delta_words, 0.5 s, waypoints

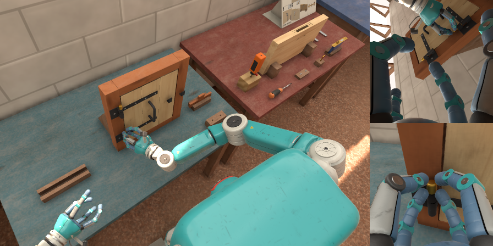R -136 916 538, -79 13 60, 50 71 50, 17, tips 0 -14 123, 15 0 123, 0 16 123, -15 0 124. L -215 876 245, 53 8 85, -4 100 -7, 126, tips 0 74 123, 35 0 123, 0 -75 123, -5 0 122. Camera 1078, 9 83 55, 99 -11 0

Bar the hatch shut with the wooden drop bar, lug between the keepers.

R right 97 up 8 near 4 tipaway 0 open 39t500480500i519500500m500519500r481500500 L right 1 up 1 tipaway 0t500501500i500500500m500501500r500500500
